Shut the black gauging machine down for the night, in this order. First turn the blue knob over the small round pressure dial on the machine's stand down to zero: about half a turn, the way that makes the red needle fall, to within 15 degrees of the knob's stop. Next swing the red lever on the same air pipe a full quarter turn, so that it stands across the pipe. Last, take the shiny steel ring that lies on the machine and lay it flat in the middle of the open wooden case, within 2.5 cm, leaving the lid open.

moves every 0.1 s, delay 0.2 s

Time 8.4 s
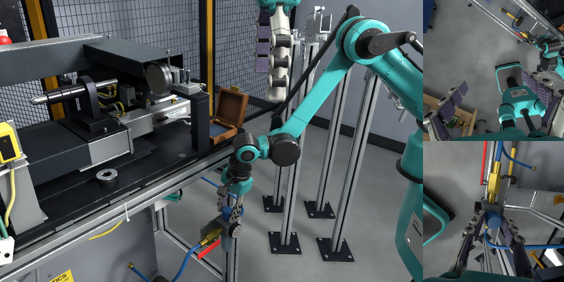C528 R512674457483597514434478571045e590540453 L520540366500600500499500600116e616518367

R502488497
R504476494
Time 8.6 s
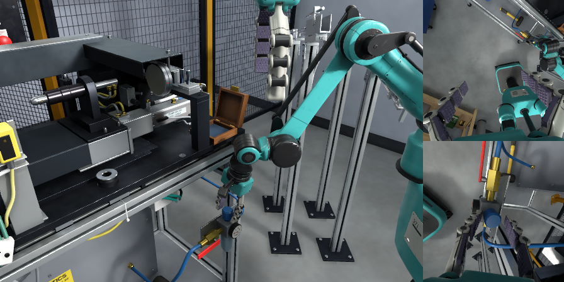C528 R512674458482597517433475570054e590541452 L520540366500600500499500600116e616518367

R501465483502500500500
R494460472504500500477
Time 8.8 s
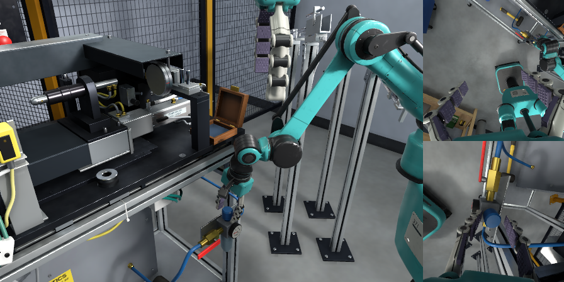C528 R512674458482597517433475569054e590540452 L520540366500600500499500600116e616518367

R481469460506499500500
R471484453507499499460
